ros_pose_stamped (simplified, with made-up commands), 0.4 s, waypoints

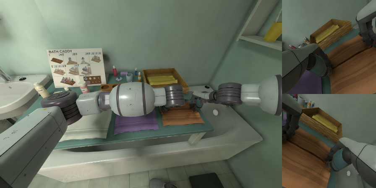R 639 -395 24, 2 0 -100, 100 -4 2, 0, tips 20 47 154, 31 66 155, 5 64 155. L 648 -198 26, 2 0 -100, -100 4 -2, 0, tips 24 -46 154, 31 -65 155, 7 -62 155. Base. Head -6 41. Camera 239 -8 526, 75 -7 -66, -10 -100 0
right_pose: {position: {x: 0.6390, y: -0.3950, z: 0.0242}, orientation: {x: 0.722, y: 0.692, z: 0.007, w: 0.006}}
right_gripper: {position: 0.0000}
right_thumb: {thumb_x: 0.0202, thumb_y: 0.0466, thumb_z: 0.1538}
right_index: {index_x: 0.0308, index_y: 0.0663, index_z: 0.1546}
right_middle: {middle_x: 0.0054, middle_y: 0.0637, middle_z: 0.1550}
left_pose: {position: {x: 0.6478, y: -0.1978, z: 0.0263}, orientation: {x: -0.692, y: 0.721, z: -0.008, w: 0.005}}
left_gripper: {position: 0.0000}
left_thumb: {thumb_x: 0.0235, thumb_y: -0.0460, thumb_z: 0.1541}
left_index: {index_x: 0.0306, index_y: -0.0652, index_z: 0.1551}
left_middle: {middle_x: 0.0072, middle_y: -0.0622, middle_z: 0.1548}
base: {forward: 0.0000, left: 0.0000, turn_left: 0.000}
head: {pan: -0.099, tilt: 0.722}

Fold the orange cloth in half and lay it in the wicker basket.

right_pose: {position: {x: 0.6390, y: -0.3951, z: 0.0290}, orientation: {x: 0.722, y: 0.692, z: 0.006, w: 0.006}}
right_thumb: {thumb_x: 0.0261, thumb_y: 0.0820, thumb_z: 0.1381}
right_index: {index_x: 0.0287, index_y: 0.0446, index_z: 0.1443}
right_middle: {middle_x: 0.0068, middle_y: 0.0514, middle_z: 0.1482}
left_pose: {position: {x: 0.6486, y: -0.1987, z: 0.0299}, orientation: {x: -0.692, y: 0.722, z: -0.005, w: 0.005}}
left_thumb: {thumb_x: 0.0257, thumb_y: -0.0821, thumb_z: 0.1382}
left_index: {index_x: 0.0283, index_y: -0.0413, index_z: 0.1438}
left_middle: {middle_x: 0.0071, middle_y: -0.0496, middle_z: 0.1479}
base: {forward: -0.0001, left: -0.0001, turn_left: 0.000}
